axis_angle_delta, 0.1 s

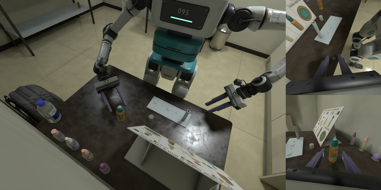R 504 -166 72, 57 76 -32, 79 -61 -4, 72. L 279 302 52, 22 -53 -82, -93 -38 0, 38. Base. Camera 828 73 695, -58 -19 -79, -38 92 6

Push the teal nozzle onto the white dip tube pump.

right position: 0.2 0.2 -1.6; rotation: -0.40 -0.89 0.22 2.2
left position: 0.0 0.0 0.0; rotation: 0.23 0.97 0.01 0.1
base: 0.0 0.0 0.0
